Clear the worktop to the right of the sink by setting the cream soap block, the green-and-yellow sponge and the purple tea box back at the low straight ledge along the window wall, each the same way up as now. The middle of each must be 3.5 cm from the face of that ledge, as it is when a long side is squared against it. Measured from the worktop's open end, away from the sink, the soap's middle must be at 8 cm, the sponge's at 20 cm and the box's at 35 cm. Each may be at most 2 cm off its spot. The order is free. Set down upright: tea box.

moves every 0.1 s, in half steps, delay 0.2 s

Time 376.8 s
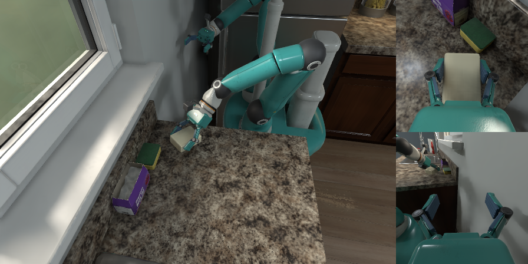C546 R495634521448507415415489551096e586592568 L479659395442565451434498575070e579593416

L471504543506466493500
L482506534503464497500
L484510524500464500500
L478514519498464501500
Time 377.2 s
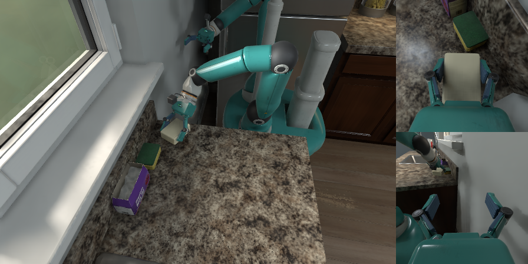C546 R495634521448507415415489552096e586592568 L472660403458570442419500559070e562592414

L476520515500470500500
L484530509500482500500
L496528502
L502514499
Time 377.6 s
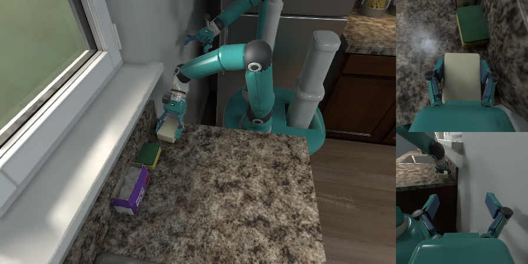C546 R495634521448507415415489552096e586592568 L468666407474569433407501537070e542593419

hold
hold
L500496500500500500500
hold
hold
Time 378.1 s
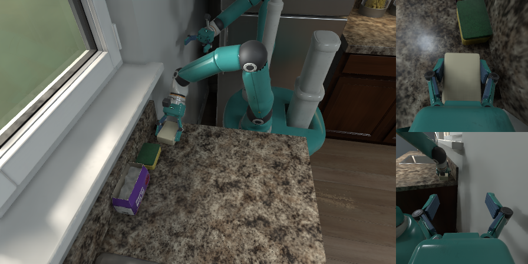C546 R495634521448507415415489551096e586592568 L468668407473569433407500537070e541593419

hold
L500496500500500500516
L500498500
hold
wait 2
